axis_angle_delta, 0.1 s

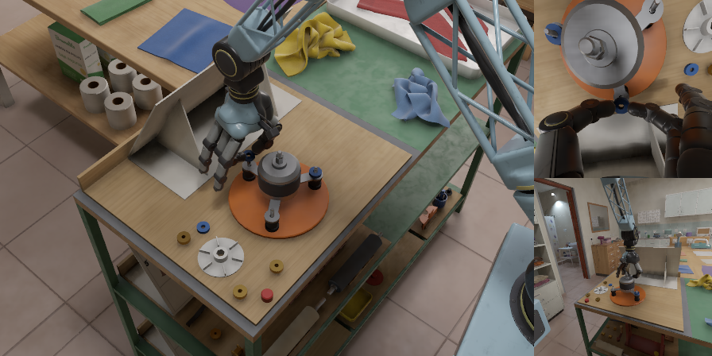R 712 -180 96, -3 1 -100, 41 91 -1, 18, tips 0 -24 158, 30 95 176, 0 17 160, -30 94 176. Camera 212 578 1102, 33 -55 -77, -86 -51 0

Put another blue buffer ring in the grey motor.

position: 0.0 0.1 -1.3; gripper: 0.3; thumb: 0.0 0.7 -0.3; index: 0.0 0.0 0.0; middle: 0.0 -1.0 -0.4; ring: 0.0 0.0 0.0
